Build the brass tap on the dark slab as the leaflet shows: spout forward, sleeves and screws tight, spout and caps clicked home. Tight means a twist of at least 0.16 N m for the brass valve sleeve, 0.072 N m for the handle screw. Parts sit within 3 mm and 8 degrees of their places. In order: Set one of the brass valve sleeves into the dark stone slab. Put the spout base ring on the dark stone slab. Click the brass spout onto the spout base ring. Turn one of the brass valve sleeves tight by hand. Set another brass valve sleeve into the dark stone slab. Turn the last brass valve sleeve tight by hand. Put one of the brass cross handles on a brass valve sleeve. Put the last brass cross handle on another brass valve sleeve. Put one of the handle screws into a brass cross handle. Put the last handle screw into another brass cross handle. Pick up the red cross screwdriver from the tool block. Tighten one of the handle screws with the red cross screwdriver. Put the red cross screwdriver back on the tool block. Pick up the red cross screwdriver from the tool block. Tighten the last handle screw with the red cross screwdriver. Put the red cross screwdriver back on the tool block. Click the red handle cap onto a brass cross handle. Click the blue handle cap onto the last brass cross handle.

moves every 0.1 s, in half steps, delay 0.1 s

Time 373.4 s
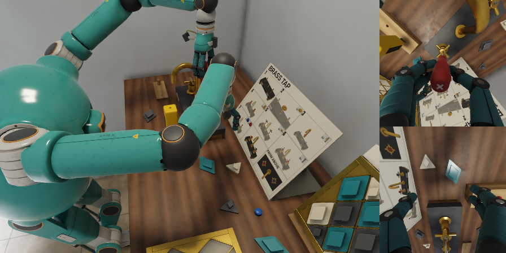C540 R520633403500600500402500478104t500439646i512560647m488560647e490585336 L510602444500600500570500572017t500517645i512481646m488484645e448550484

L501508502500606500500
L501508502500606500500
L502508499500606500500
L502508499500606500500e506512503
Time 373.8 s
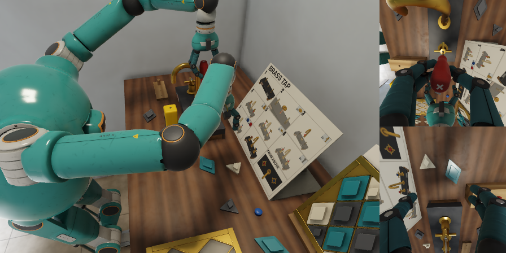C540 R520633403500600500402500478104t500439646i512560647m488560647e490585336 L510602444500600500600500502017t500517645i512481646m488485645e449554486

L503508501501604502500
L501508502501604502500
L501508502500604500500
L499508503500606500500
